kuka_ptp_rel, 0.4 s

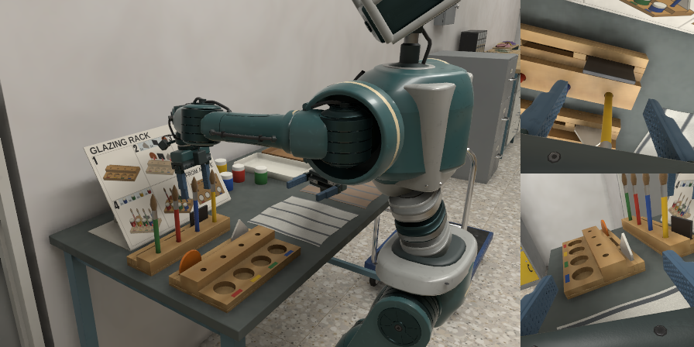R joints 1 62 -42 115 155 -34 63, 329 -112 118, 25 96 -9, 97 -25 0, 110. L joints 87 9 -100 50 100 -87 -139, 566 85 129, -14 1 -99, 1 -100 -1, 80. Torso joints 426. Base. Camera -287 925 614, 56 -75 -35, -80 -60 -1

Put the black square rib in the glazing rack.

R: PTP_REL {A1 0.02, A2 0.04, A3 0.00, A4 0.07, A5 0.00, A6 0.05, A7 0.03}
L: PTP_REL {A1 -2.49, A2 -0.45, A3 -0.76, A4 -1.16, A5 -0.74, A6 2.57, A7 -0.84}
